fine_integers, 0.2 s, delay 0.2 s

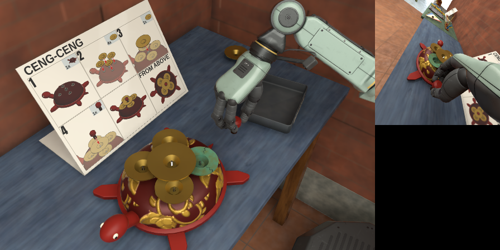R 523 178 125, 0 1 -100, 41 91 0, 22, tips 18 35 148, 31 72 149, 8 80 151, -14 51 68. Camera 298 768 741, 37 -60 -71, -85 -53 0
52327,17821,12480,-6649,-30659,-75,2239,1810,3466,14833,3094,7224,14915,776,8006,15068,-1368,5144,6776

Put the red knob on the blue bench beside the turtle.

50874,14723,5262,-13064,-28588,-19,759,2093,6472,13752,2907,6237,14592,721,6067,14318,-1363,5064,6827
